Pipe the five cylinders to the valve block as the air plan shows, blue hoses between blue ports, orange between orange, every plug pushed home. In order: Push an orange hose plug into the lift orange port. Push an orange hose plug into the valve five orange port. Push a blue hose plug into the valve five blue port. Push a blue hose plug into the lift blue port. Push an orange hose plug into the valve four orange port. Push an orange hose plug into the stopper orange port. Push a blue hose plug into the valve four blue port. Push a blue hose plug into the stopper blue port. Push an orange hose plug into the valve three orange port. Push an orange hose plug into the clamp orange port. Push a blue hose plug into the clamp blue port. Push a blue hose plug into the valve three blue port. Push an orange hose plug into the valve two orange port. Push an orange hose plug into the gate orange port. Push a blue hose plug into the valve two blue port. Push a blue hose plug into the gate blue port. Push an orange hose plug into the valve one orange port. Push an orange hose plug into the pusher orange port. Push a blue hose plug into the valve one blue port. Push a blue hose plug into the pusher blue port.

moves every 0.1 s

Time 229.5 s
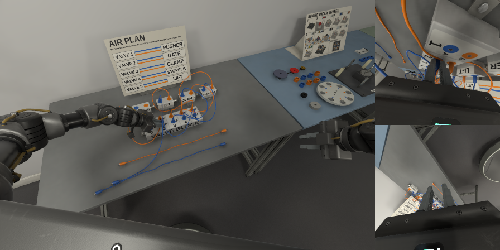C554 R599628327477586545494545411022e656566252 L467675381561570537448500585011e388596314

L500499500
hold
hold
L500499500500500500515
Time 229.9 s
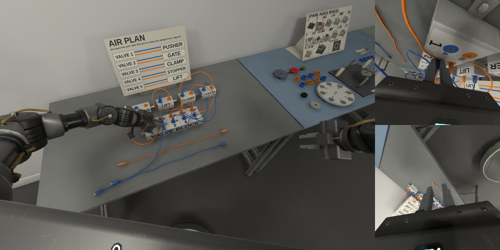C554 R599628327477586545494545411022e657566251 L467675381561570537448500585011e388596314

L500499500500500500511
hold
hold
L498499500
